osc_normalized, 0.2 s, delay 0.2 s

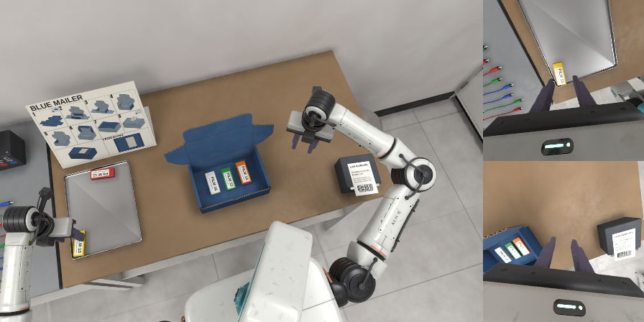R 461 -295 162, 0 0 -100, -58 -82 0, 40. L 419 470 106, -1 0 -100, -26 -97 1, 48. Base. Camera 97 40 1181, 35 -12 -93, -31 -95 1

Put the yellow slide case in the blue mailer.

[0.000, 0.000, 0.000, 0.000, 0.000, 0.000, 0.37, 0.004, 0.003, -0.080, -0.002, 0.003, 0.004, 0.25, 0.000, 0.000, 0.000]
